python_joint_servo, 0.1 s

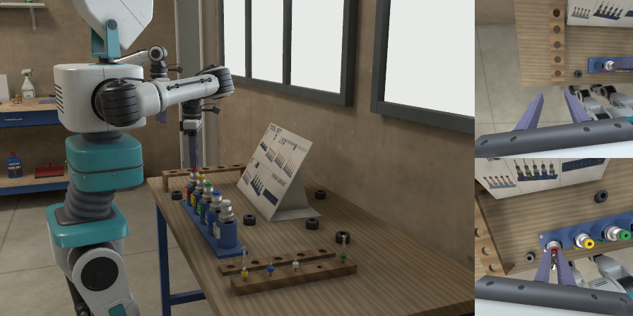R joints 97 -13 -101 76 -80 79 -63, 381 141 165, 0 0 -100, -50 -86 0, 15. L joints 107 84 -87 115 100 -107 32, 350 409 293, 0 0 -100, -2 -100 0, 54. Torso joints 399. Base. Camera -201 -1365 580, 44 87 -24, 89 -45 -1
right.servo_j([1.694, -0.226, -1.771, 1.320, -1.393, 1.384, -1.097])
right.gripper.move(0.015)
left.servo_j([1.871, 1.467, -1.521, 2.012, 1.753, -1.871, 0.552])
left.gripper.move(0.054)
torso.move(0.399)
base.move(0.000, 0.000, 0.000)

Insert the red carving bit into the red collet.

right.servo_j([1.687, -0.229, -1.777, 1.318, -1.398, 1.378, -1.098])
right.gripper.move(0.040)
